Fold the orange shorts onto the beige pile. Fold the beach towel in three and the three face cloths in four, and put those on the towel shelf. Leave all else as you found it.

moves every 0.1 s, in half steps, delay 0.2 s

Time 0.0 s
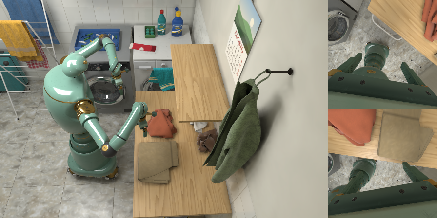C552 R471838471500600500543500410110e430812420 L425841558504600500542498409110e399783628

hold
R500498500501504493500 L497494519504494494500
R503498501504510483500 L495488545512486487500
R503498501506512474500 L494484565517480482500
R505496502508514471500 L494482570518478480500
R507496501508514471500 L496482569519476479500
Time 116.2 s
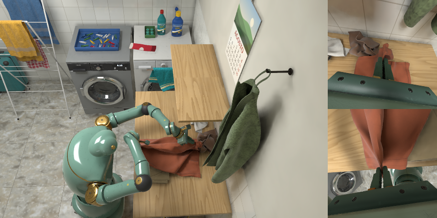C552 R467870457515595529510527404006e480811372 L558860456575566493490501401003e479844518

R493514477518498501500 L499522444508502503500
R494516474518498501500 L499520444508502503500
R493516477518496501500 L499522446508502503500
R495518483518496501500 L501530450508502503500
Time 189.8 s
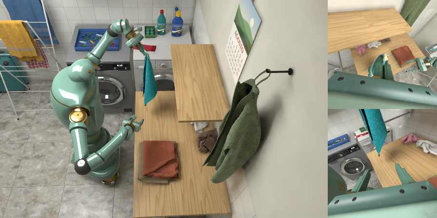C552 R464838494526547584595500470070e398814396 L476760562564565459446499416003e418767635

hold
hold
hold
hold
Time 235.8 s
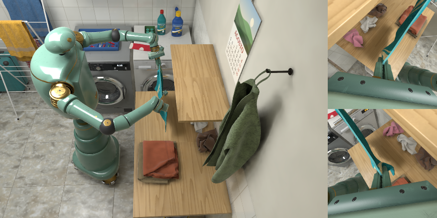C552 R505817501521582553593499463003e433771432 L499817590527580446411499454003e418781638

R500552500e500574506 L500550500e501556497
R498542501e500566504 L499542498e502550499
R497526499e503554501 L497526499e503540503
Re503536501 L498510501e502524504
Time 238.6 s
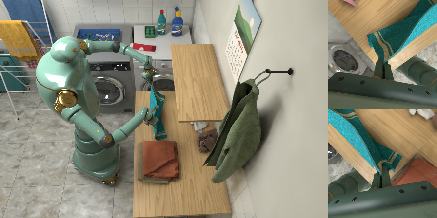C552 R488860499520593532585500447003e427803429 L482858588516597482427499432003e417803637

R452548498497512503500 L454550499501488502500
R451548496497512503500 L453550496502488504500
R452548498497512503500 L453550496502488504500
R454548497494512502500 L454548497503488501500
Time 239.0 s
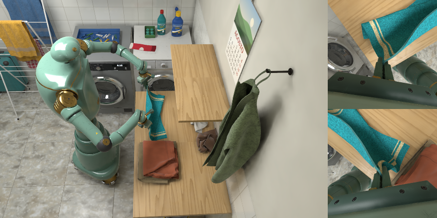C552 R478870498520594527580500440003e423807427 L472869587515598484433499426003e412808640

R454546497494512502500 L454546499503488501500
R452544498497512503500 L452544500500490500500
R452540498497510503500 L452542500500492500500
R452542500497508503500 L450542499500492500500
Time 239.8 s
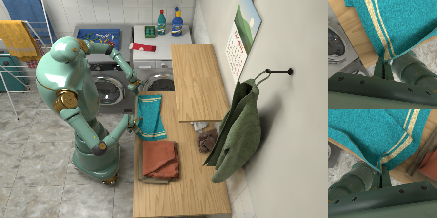C552 R457891497519596519570500428003e413817424 L451889586516598488445499416003e399817644

R489508500
hold
R500500500
hold
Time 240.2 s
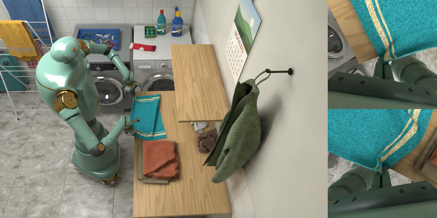C552 R453894497519596518569500427003e412819424 L447893586517598488447499415003e396818645

hold
hold
L500500500500500500527
hold
hold
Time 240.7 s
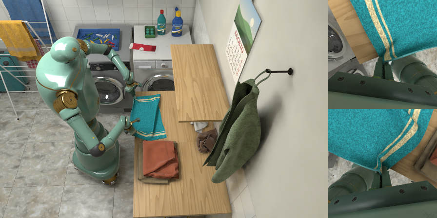C552 R453894497519597518569500427003e412819424 L447893586517598488447499415003e396818645

hold
L500498500500500500503
L500478504
L502454510500500500503
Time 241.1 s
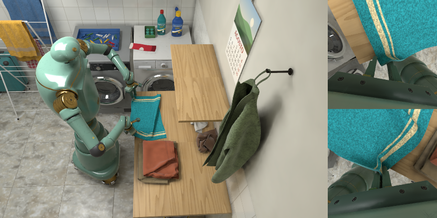C552 R453894497519597518569500427003e412819424 L447893586517598488447499415033e396818645

L502440514
L503436514500500500503
L517434495500502500500
L534432471497504499503
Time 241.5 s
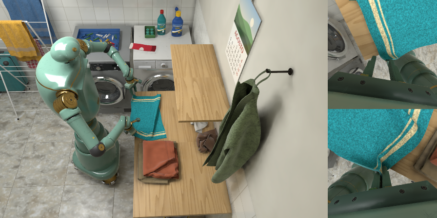C552 R453894497519597518569500427003e412819424 L447883588517598488447499415039e396815648

L542432455497506499500
L546430449499508498503
L542430450498508496500
L540430451497506497503
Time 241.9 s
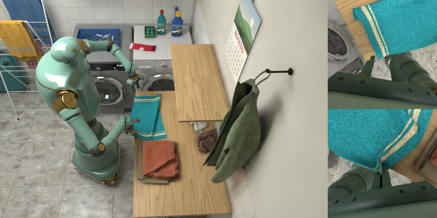C552 R453894497519597518569500427003e412819424 L454869582517598486444498417045e403810647

L539432454497506497500
L538432456499506498500
L538432456499506498500
L540430455498508496505
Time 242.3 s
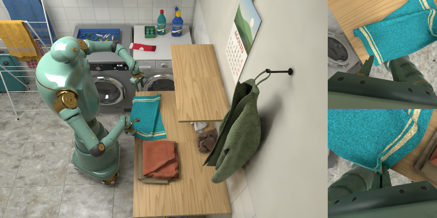C552 R453894497519597518569500427003e412819424 L463854572519597484440498420048e414806640

L540430455497508497500
L541432457497506497503
L541432457498506496500
L538434456498506496500
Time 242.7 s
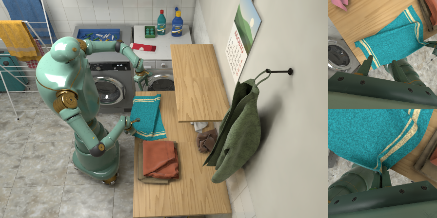C552 R453894497519597518569500427003e412819424 L472839563519596482436498423056e424799632

L524454469
L510480487499502498500
hold
L499500503
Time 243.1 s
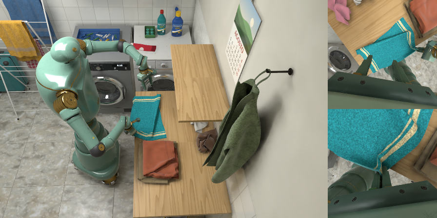C552 R453894497519597518569500427003e412819424 L479828555520596480433499426056e431791623

hold
hold
R500498500
L503502501
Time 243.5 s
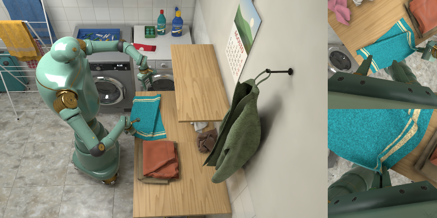C552 R453894497519597518569500427003e412819424 L479828556521596480433499426056e431791623

Re506504498 L503508501e503502501
R500498500e507508495 L502514499e504504505
Re506512493 L500520500e505508507
Re506514493 L500522500e505512507
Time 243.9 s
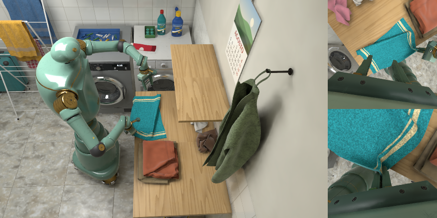C552 R453894497519596518569500427003e412819424 L479830556521596480433499426056e431791623

Re508518492 L498528501e505518507
Re508520492 L500530500e507522506
Re510524492 L500534500e507526506
Re511524491 L500536500e507530506
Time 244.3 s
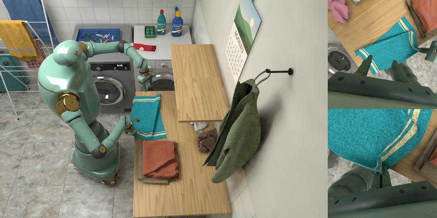C552 R453894497519596518569500427003e413822422 L479835556521596480433499426056e432794624

Re513526490 L498540501e507534506
R498498501e514526492 L498542501e507536506
Re514526492 L500544500e509536505
Re515526494 L500542500e509534505
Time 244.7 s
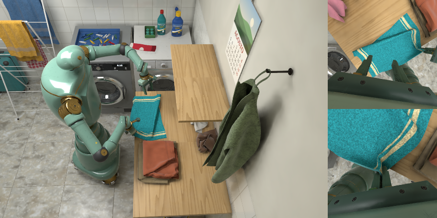C552 R453893497519596518569500427003e415827420 L479844556521596480433499426056e433800626

Re515528494 L498544501e509536505
Re517526495 L498542501e509536505
Re517526495 L499540498e509534505
Re517526495 L499540498e510534504
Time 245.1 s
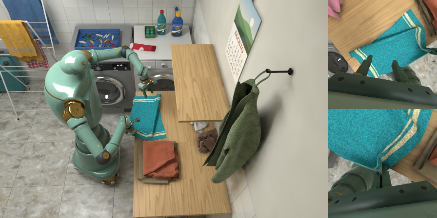C552 R453893497519596518569500427003e418833419 L479853556521596480433499426056e435808627

Re520524496 L500536500e511532506
R500500500e518522497 L498534501e509528507
Re514520498 L498530501e509524505
Re513516499 L498524501e506520504
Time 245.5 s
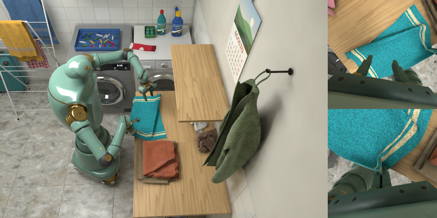C552 R453893497519596518569500427003e423839417 L480863556521596480433499426056e438817629

Re511512500 L498520501e506516504
R500502500 L498516501e505510502
L498512501e503504503
hold
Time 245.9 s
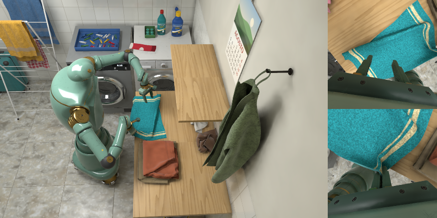C552 R453893497519597518569500427003e425841416 L479867556521596480433499426056e439820630

hold
hold
hold
hold
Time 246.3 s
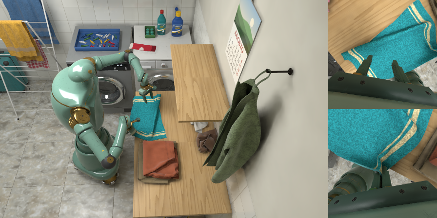C552 R453893497519596518569500427003e425842416 L479868556521596480433499426056e439820630

R497500503 L499500498 B500499500
R495500509 B501497500
R495500513 B502494500
R493500516 B503491500
R491500521 B504489500
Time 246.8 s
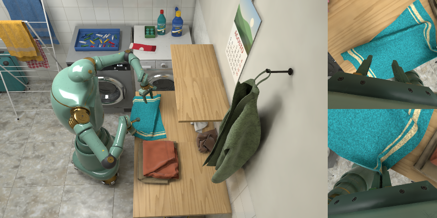C552 R453894498519597518569500427003e427843416 L480868555521596480433499426056e440820628

R491500525 B504488499
R490500528 B505487499
R488498529 B505486500
R490500528 B505485500
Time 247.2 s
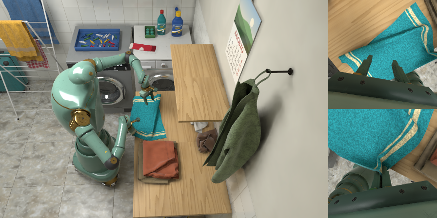C552 R453894497519597518568500427003e430844416 L481868551521596480433499426056e441820625

R489500526 B505486499
R488500524 B504487499
R490498523 B503489500
R492498518 B503491500
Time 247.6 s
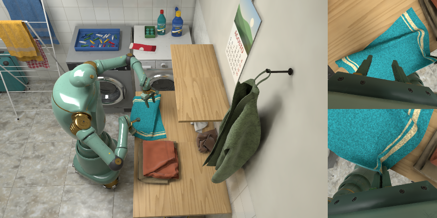C552 R453894497519597518568500427003e438846415 L484868544521596480433499426056e444820617

R495498513 B503493500
R497500508 B502495500
hold
hold
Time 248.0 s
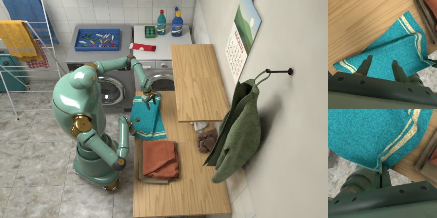C552 R453894497519597518568500427003e440847415 L485868541521596480433499426056e445820615

hold
hold
hold
hold
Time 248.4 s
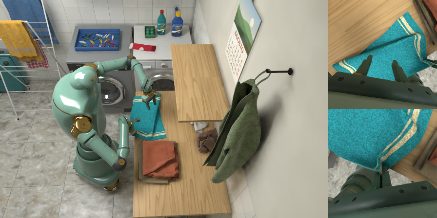C552 R453894497519597518568500427003e441847414 L485868540521596480433499426056e446820614

L502502495500500500503
L515514463499496498500
L528528430497492497494
L534534415497490497500
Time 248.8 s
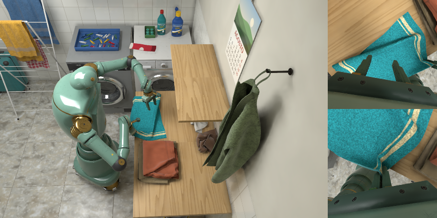C552 R453894497519597518568500427003e441847414 L486869539521596480433499426059e446820614

L537536416496490495491
L539534417498490494500
L541532416496490495500
L541532416495490493500
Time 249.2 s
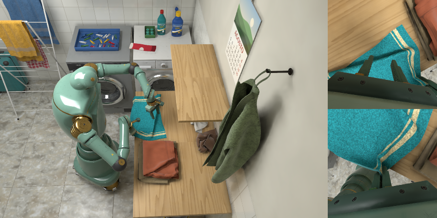C552 R453894497519597518568500427003e441847415 L494876522524595479438499421050e452825599

L541534416495490493496
L539532417497492493500
L536528420498492494500
L522516448
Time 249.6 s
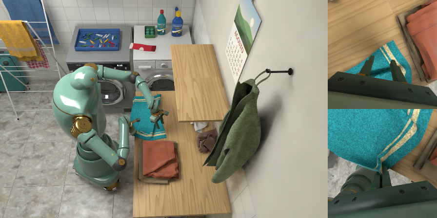C552 R453894497519597518568500427003e441847415 L503883504528594479444498417046e454829579

L507506480
L502498499497498497500
L501498502
hold
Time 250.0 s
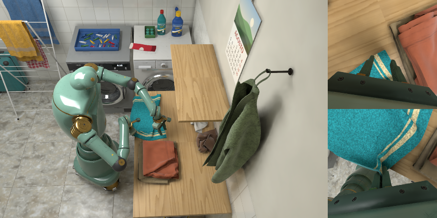C552 R453894497519597518568500427003e441847415 L507887495530593479446499416046e453831565

hold
hold
L501512497
L503524492
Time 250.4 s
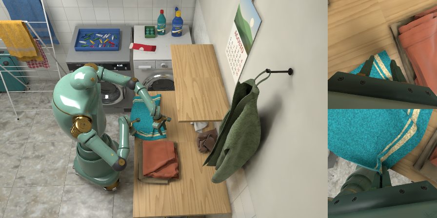C552 R453894497519597518568500427003e441847415 L507886495531593479447498415046e453831566

L504530490
L505530491
L503532492
L504530494
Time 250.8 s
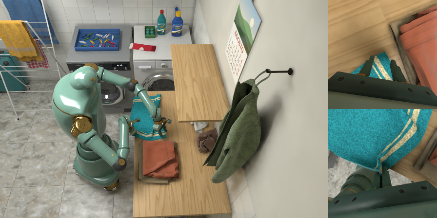C552 R453894497519597518568500427003e441847415 L508892494531593479447498415046e452833563

L502520495
hold
hold
hold
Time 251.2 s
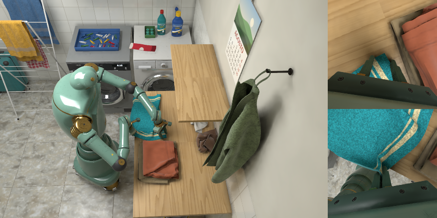C552 R453894497519597518568500427003e441847415 L509896493531593479447498415046e451835560

L500502500500500500490
L500502500500500500490
hold
hold
L500502500500500500493
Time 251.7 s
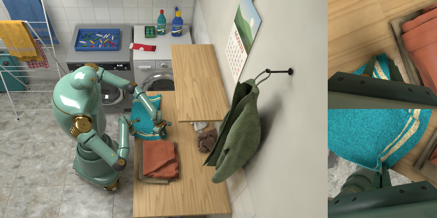C552 R453894497519597518568500427003e441847415 L509896493531593479446499416036e451835559

hold
hold
hold
L498502501500500500492
hold
